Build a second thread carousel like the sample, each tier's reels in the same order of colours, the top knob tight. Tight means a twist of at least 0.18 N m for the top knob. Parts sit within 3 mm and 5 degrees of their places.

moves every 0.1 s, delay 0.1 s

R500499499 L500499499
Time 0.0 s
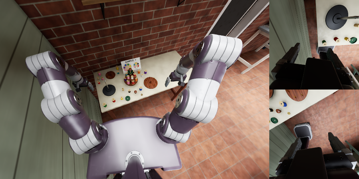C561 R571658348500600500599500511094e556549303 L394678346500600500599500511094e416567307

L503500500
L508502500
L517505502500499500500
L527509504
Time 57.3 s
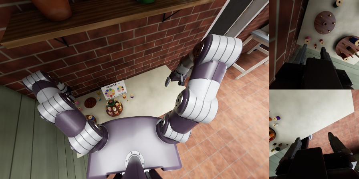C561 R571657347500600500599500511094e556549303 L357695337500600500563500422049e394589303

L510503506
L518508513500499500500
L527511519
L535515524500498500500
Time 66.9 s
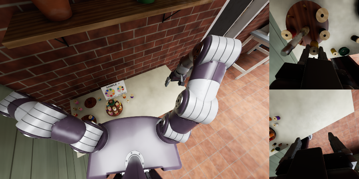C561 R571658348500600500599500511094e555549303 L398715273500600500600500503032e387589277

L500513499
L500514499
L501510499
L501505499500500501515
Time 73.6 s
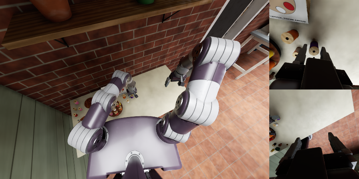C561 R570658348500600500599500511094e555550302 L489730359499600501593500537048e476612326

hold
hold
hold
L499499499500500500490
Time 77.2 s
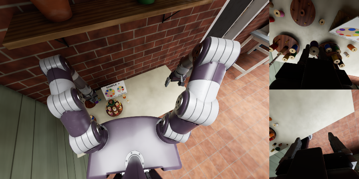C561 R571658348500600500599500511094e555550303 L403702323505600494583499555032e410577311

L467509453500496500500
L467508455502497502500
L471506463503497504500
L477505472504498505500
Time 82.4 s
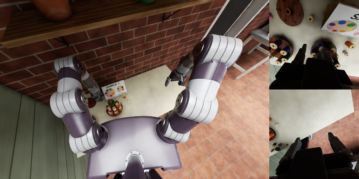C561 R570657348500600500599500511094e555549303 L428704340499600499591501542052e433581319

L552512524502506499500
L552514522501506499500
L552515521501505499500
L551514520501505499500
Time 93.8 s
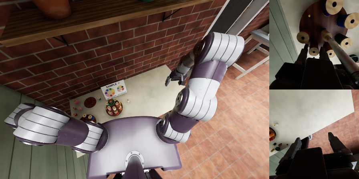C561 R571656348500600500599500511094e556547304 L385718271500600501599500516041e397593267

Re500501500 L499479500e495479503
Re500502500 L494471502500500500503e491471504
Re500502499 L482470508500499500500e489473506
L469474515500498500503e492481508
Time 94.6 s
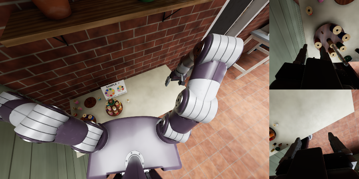C561 R571656348500600500599500511094e555548303 L364702288500600500598500521047e391581275

L477505548
L480509550501498500505
L482511551501497500500
L483512551501497501496
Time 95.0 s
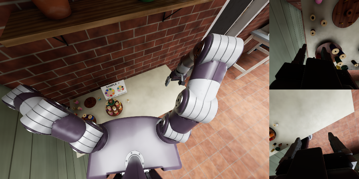C561 R571656348500600500599500511094e556548303 L354707309500600499597500525052e389591287

L485513550501498501500
L485514549501498501500
L486513548501498500500
L488513545502498500500
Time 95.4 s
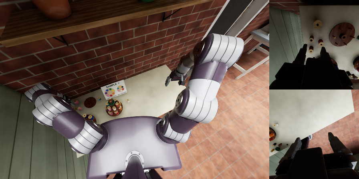C561 R571656348500600500599500511094e556548303 L348712328501600499596500527048e388606298

L490513537
L493513527501499501500
L497511514
L500509504
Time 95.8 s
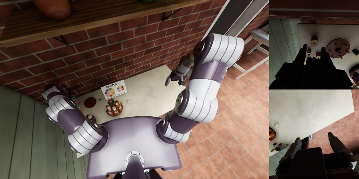C561 R571656348500600500599500511094e556548302 L345717339501600499596500529048e389621302

L501505500
hold
hold
hold
Re501496505 L500503499
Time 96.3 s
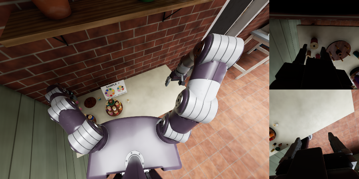C561 R571656348500600500599500511094e556548303 L345719340500600500596500529048e389623303

L501508499
Re501497503 L501515499e500515500
L501520499
L501516499
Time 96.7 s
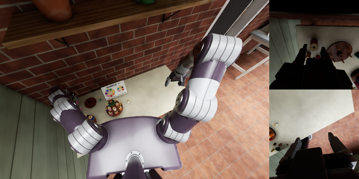C561 R571658348500600500599500511094e556548304 L345727340500600500596500529048e389631302

L501510499
L501504500
hold
hold
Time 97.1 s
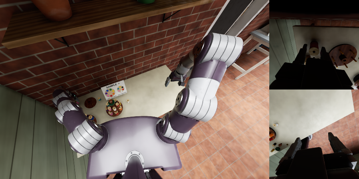C561 R571658348500600500599500511094e556548304 L345730340500600500596500529048e390636302

L501498499501500500482
L500499499
hold
hold
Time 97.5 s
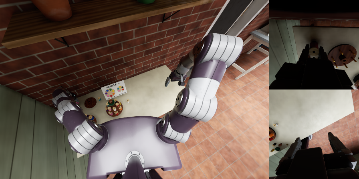C561 R571658348500600500599500511094e556548304 L345730340500600501596500529032e390635302

hold
L501499499500500501490
hold
hold
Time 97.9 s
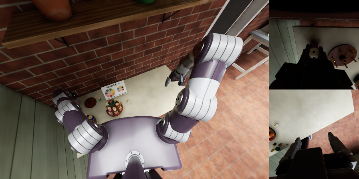C561 R571658348500600500599500511094e556548304 L345730340499600501596500529031e390635302

hold
L501497499
L501491498
L501480498
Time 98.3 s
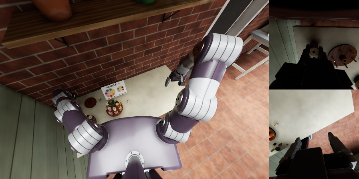C561 R571658348500600500599500511094e556548304 L345728340499600501596500529031e390632302

L501470498
L501469499
L502475499499500499500
L502485499
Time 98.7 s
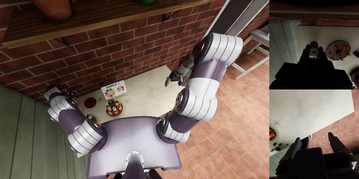C561 R571658348500600500599500511094e556548304 L345718340499600501596500529031e388619303

hold
L501498499
hold
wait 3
L501498499
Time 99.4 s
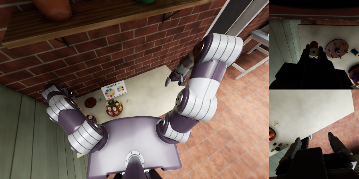C561 R571658348500600500599500511094e556548304 L345716340500600500596500529031e388618303

hold
hold
hold
L503498496500499500500
L506496491500498500500
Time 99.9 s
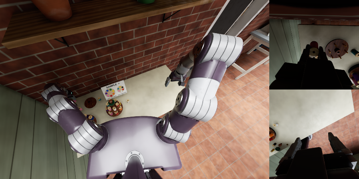C561 R571658348500600500599500511094e556548304 L346716339500600500596500529031e388617303

L510495483500497500500
L515494476500496500500
L520492467500494500500
L525490460500493499500
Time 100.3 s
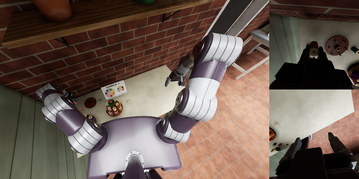C561 R571658348500600500599500511094e556548304 L351714330499600501594501535031e389605300

Re500501501 L527490458500493499500e501464486
L527490457499492499500
L527490456499492499500
L527490456499492499500
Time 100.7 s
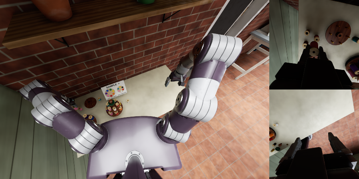C561 R571658348500600500599500511094e556549304 L361711314499600501589500545031e390591293

L526490458499493499500
L524491462499493500500
L519493469499494500500
L514496477500496499500
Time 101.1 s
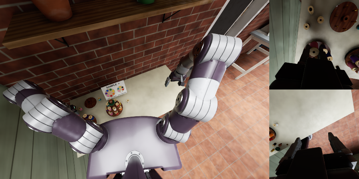C561 R571658348500600500599500511094e556549304 L373707297499600501584500555031e391583286

L508501486500498499500
L503505493
L501504498
L500501499
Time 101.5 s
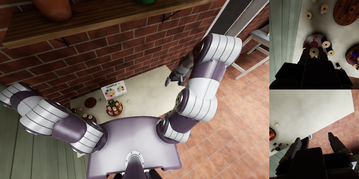C561 R571658348500600500599500511094e556549304 L375708293500600501583499556031e391583284

hold
hold
L500507499
L500514500
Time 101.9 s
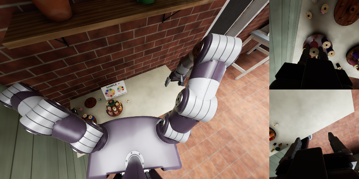C561 R571658348500600500599500511094e556549304 L374710293500600501583500556031e390585284

L500512500
L500506500
L500503499
L501503499
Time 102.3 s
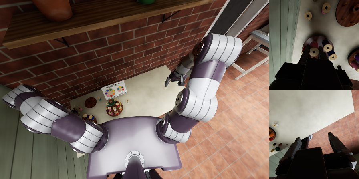C561 R571658348500600500599500511094e556549304 L374714293500600501583500556031e389588285

L501502499
hold
hold
hold
L500504499
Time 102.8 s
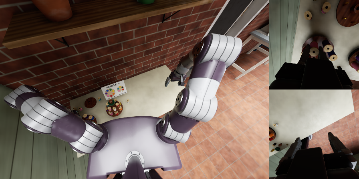C561 R571658348500600500599500511094e556549304 L374714293500600501583500556031e389589285

L499510499
L499514499
L500515500
L501511500
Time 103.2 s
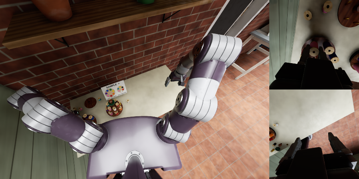C561 R571658348500600500599500511094e556549304 L374719293500600501583499556031e387595286

L500505499500500501515
L500501499500500501510
hold
hold
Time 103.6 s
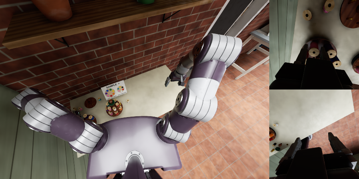C561 R571658348500600500599500511094e556549304 L374722293500600500583500556041e387596286

hold
L501494499
L501488500
L501480502
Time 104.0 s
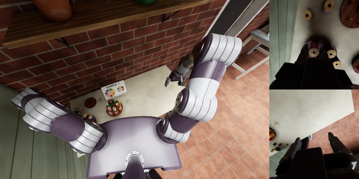C561 R571658348500600500599500511094e556549304 L374720293499600501583500556041e388594286

L502476507
L504482518500502499500
L505492530500503499500
L506500541500504500500
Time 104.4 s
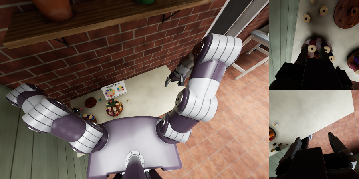C561 R571658348500600500599500511094e556549304 L375713299500600501584500555041e391588290

L506504548500504500504
L507507551500504500500
L507507553501505500500
L507506551501505500497
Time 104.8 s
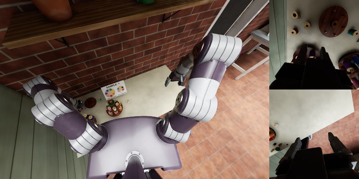C561 R571658348500600500599500511094e556549304 L377715320499600499587501550045e397594303

L506506548501504500500
L505508539501503500500
L505509528501502500500
L503510514
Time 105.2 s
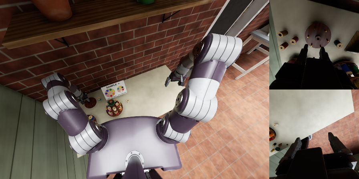C561 R571658348500600500599500511094e556549304 L379719340499600499590501545042e402602311

L501509504501501500500
L500506500
L500501499501500500500
hold
